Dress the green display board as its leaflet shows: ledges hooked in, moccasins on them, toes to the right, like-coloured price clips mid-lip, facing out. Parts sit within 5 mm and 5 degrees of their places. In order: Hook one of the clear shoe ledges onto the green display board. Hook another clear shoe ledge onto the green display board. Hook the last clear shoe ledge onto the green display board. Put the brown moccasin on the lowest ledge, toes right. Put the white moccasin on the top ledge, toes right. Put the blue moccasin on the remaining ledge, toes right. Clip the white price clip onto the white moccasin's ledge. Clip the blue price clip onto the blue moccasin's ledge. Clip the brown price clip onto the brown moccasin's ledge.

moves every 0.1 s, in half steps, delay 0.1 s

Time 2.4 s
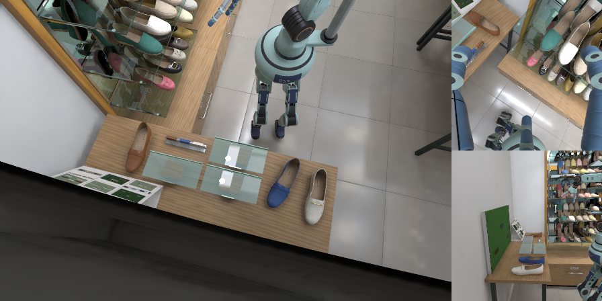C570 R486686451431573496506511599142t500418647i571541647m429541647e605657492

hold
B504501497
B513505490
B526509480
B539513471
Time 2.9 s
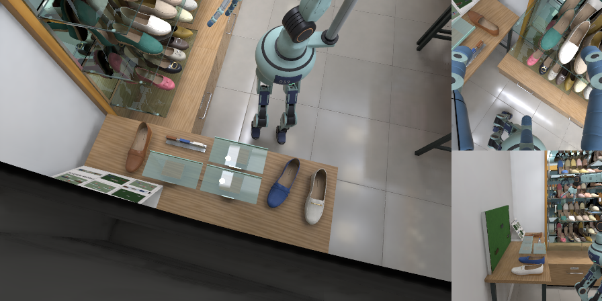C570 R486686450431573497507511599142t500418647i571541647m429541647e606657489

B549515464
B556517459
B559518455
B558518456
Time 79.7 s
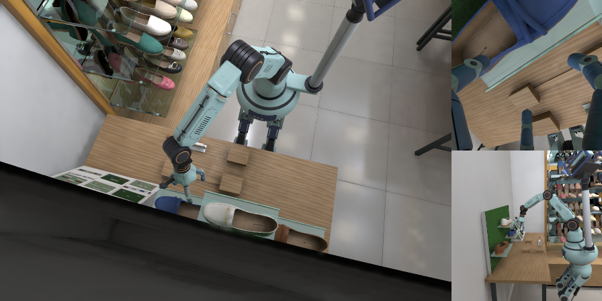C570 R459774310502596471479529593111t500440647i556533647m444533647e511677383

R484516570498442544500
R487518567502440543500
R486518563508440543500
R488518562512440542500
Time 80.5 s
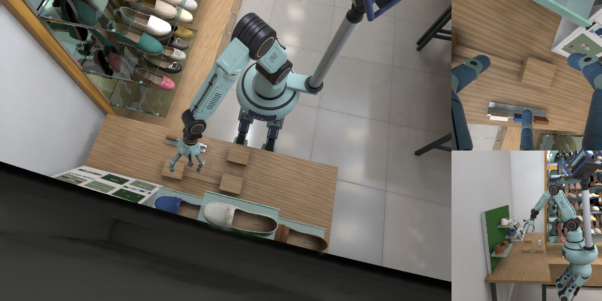C570 R453781338476592468407488535111t500440647i556533647m444533647e519666397

R497520550517444519500
R501520547516448515500
R502520545513450511500
R504518542509452510500
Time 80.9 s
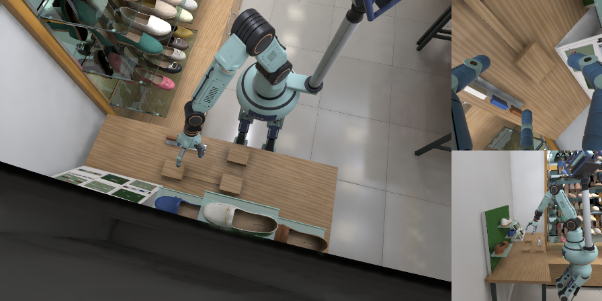C570 R453786348477592469404474494111t500440647i556533647m444533647e518665400

R505520540508452508500
R507520539506454507500
R507522539504456507500
R511522538502456510500
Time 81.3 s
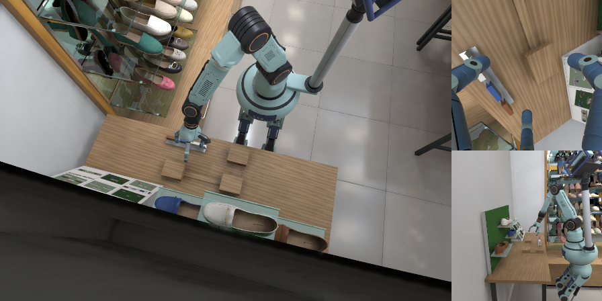C570 R455790357483592466414469460111t500440647i556533647m444533647e515665402

R513522538500456510500
R517524537500456510500
R517526537499456513500
R517526537497456515500
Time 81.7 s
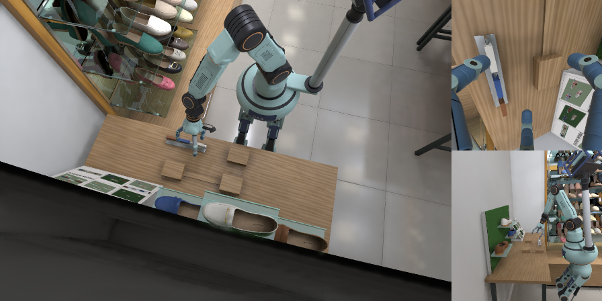C570 R458795365488591461434463435111t500440647i556533647m444533647e512665404

R517526539498458517500
R520528541500460518500
R520530541500462518500
R517534535500468516500
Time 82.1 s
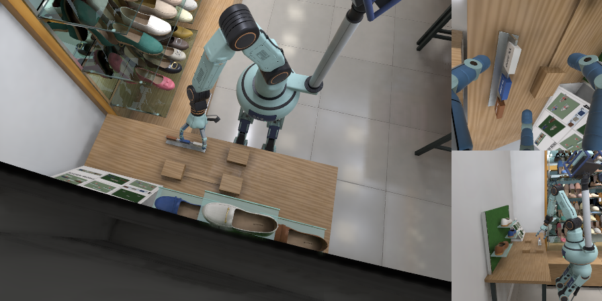C570 R462801373489589456461455419111t500440647i556533647m444533647e508667406

R513536528501474514500
R508524515502484510500
R503508503501494504500
hold
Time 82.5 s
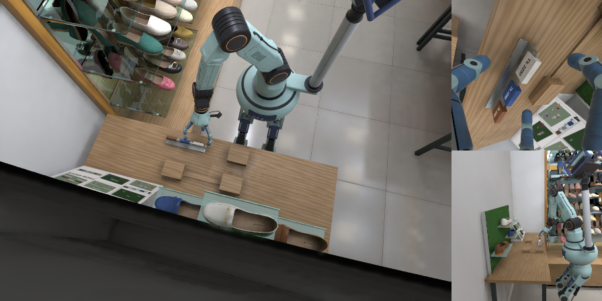C570 R464806378488588454479453414111t500440647i556533647m444533647e502669407

R500500500
Rt500503500i495497500m505497500
Rt500509500i490494500m510494500
Ri490494500m510494500
Rt500506500i490494500m510494500
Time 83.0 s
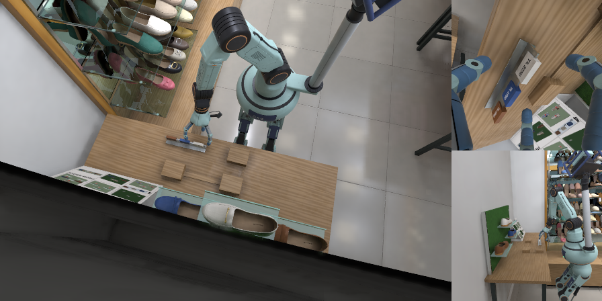C570 R464806378488588454479453414103t500443647i552531647m448531647e502670407

Rt500503500i490494500m510494500
Rt500503500i490494500m510494500
Rt500505500i496497500m504497500
Rt500505500i496497500m504497500
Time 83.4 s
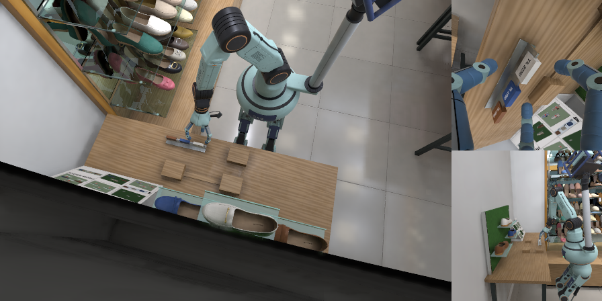C570 R464806378488588454479453414079t500450647i540523647m460524647e502670407

Rt500505500
Rt500505500
Ri496498499m504498499
Rt500512498i484491496m516491496
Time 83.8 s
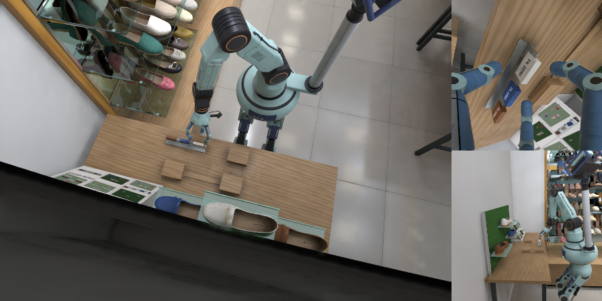C570 R464806378488588454479453414070t500456647i537521647m463521647e502670407

R500504500t500505499i493497499m507496499
R499524494t500499500i503502501m497502501
R497542488
R497544488t500496501
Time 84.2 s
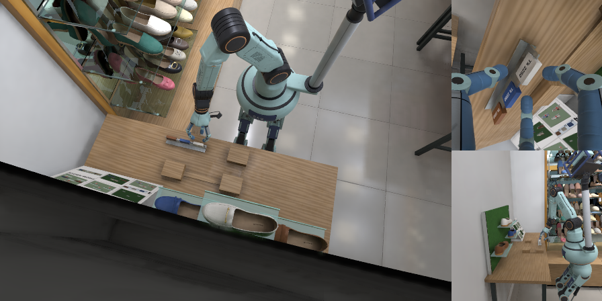C570 R464808377488588454479453414053t500463646i529517645m471517645e500671406

R498534492
R499518496
hold
hold
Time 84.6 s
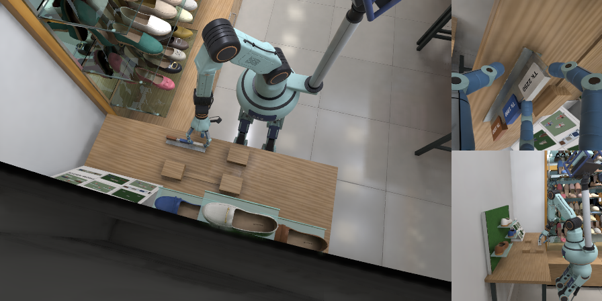C570 R464816376488588454479453414066t500459647i535520647m465520647e494677403

R500500500500500498500i493496500m508496500
hold
hold
Ri494496500m507495500
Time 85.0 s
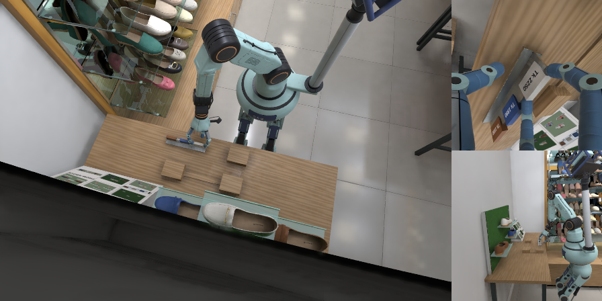C570 R464816375489588454478453415061t500459647i532518647m468519647e494677403

Ri490495499m510493498
Ri487494498m514490497
Ri485493496m516489495
Ri483494495m517489494
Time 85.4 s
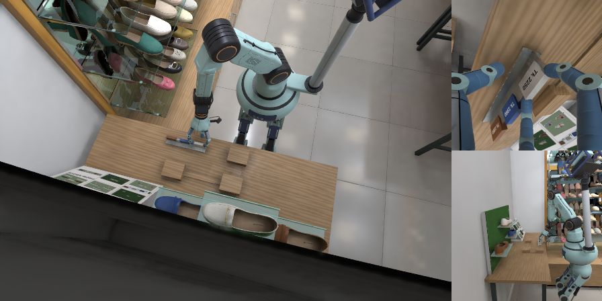C570 R464815375489588454478453415058t500459647i531516648m469517648e494676403

Ri481495494m519490493
Ri481496494m519491493
Ri480497493m520493493
Ri479499493m521494493
R500500502i478500493m521495493
R500484502
R502462500
R505440485
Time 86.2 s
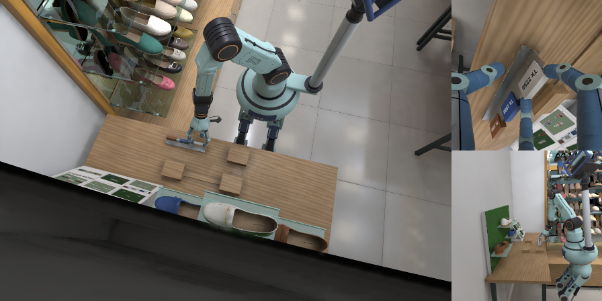C570 R464813375489588454478453415057t500459647i530517647m469515647e495675403

R504424464
R506416445
R508412437
R511414434502500501500
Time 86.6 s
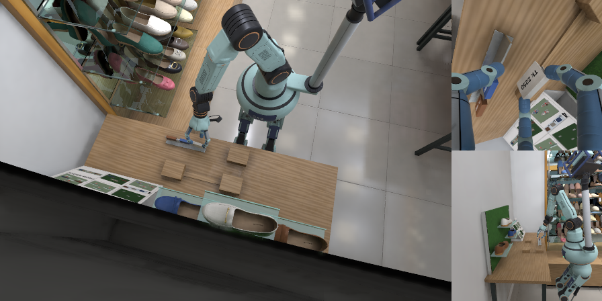C570 R465796367489588455478453414057t500459647i529518647m469514647e510666406

R515414433502502501500
R522416429503502503500
R529424431505502505500
R534432434505502505500
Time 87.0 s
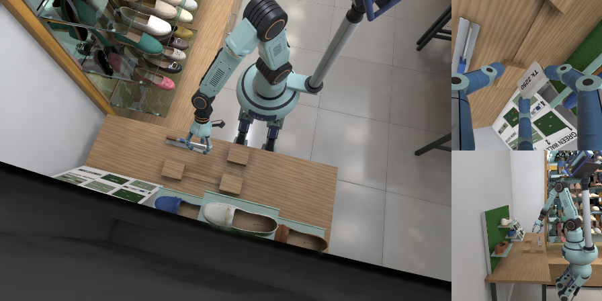C570 R469778352486589457479455413057t500459647i529519647m469514647e527659408

R537438438505502505500
R541442441505502505500
R545442440508502506500
R551440437
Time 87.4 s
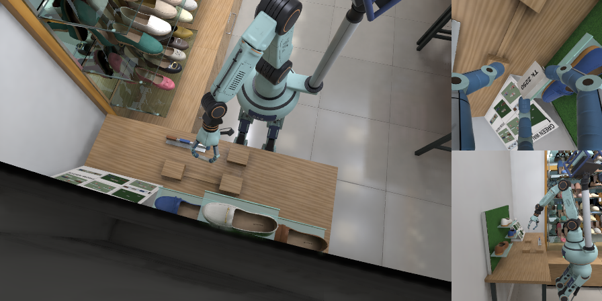C570 R477765339481591462480459411057t500459647i529519647m469514647e537656412

R554440432502502501500
R558440431500500498500
R560440430497498495500
R563440429491498490500
